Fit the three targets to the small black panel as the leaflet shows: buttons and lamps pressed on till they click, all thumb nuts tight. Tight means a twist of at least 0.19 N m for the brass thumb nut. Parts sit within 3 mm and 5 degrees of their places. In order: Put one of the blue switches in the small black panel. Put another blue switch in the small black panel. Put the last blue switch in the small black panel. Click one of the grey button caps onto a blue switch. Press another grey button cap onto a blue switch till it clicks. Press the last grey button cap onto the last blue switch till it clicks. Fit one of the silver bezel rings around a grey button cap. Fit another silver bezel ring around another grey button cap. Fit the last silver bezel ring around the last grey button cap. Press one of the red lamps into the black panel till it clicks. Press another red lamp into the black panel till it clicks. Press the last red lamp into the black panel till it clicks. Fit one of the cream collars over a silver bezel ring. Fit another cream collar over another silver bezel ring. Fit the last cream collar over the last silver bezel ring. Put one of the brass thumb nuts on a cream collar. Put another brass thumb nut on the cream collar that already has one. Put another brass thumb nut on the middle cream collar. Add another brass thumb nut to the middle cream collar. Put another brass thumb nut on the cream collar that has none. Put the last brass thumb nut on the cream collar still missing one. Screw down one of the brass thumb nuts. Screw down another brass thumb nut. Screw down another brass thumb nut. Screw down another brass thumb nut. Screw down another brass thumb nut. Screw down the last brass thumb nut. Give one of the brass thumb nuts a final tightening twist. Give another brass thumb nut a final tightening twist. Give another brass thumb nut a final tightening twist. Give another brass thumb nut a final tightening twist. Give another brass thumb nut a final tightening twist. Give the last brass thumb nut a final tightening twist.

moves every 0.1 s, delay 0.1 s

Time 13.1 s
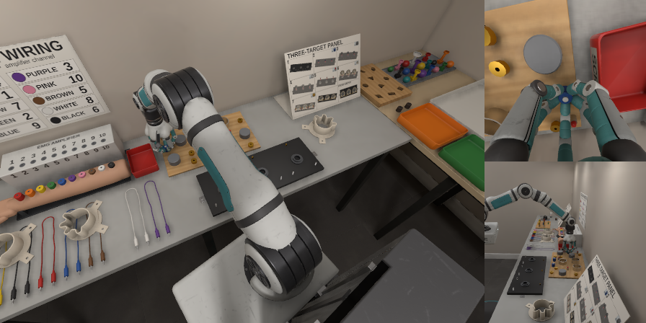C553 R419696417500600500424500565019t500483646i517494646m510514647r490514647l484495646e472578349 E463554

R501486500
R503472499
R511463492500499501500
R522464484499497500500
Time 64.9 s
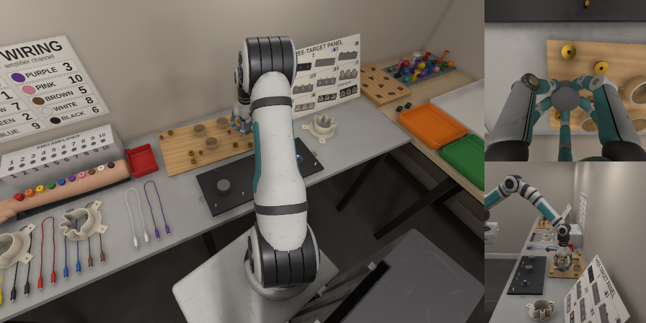C553 R506685437500600500412500548043t500471646i528491645m518524646r483523646l472491646e514561353 E463554

R542488473
R545496470
R546498470
R546499470
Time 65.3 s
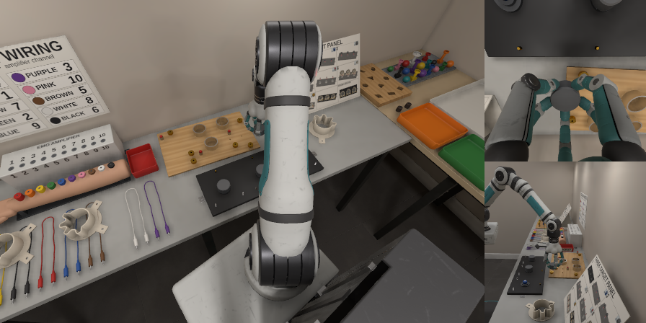C553 R523680426500600500412500548043t500471646i528491645m518524646r483523646l472491646e522553346 E463554

R546500470
R545500469
R545500469
R544502471
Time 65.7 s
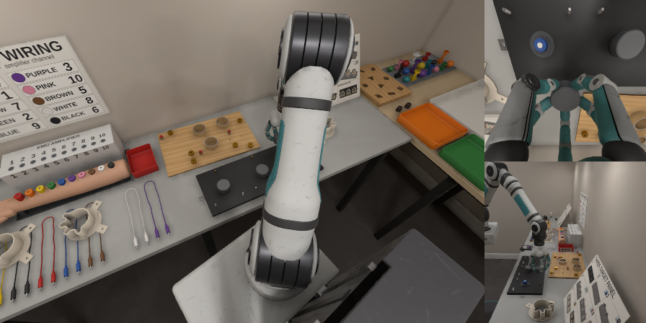C553 R543681413500600500412500548043t500471646i528491645m518524646r483523646l472491646e530548339 E463554

R540507473l528507484
R526516483
R511524492
R502522498
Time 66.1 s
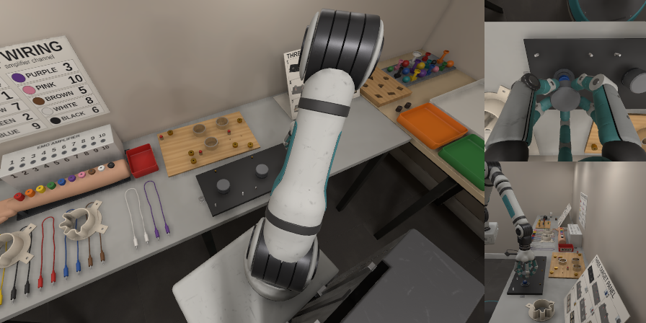C553 R557686404500600500412500548043t500471646i528491645m518524646r483523646l472491646e536549339 E463554

R500515499
R499507499500500500500
hold
hold
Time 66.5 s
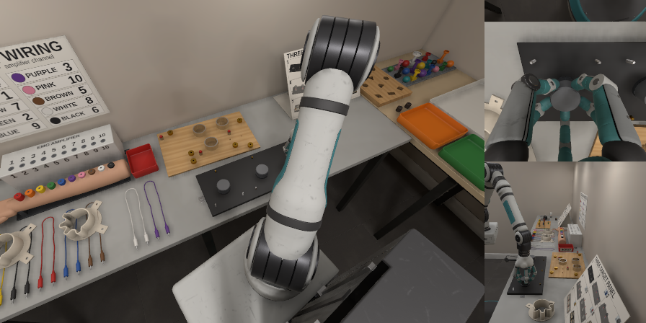C553 R557692404500600500412500548043t500471646i528491645m518524646r483523646l472491646e537551342 E463554

hold
R500499499
R500500499500500499500
R500502499
R500504499
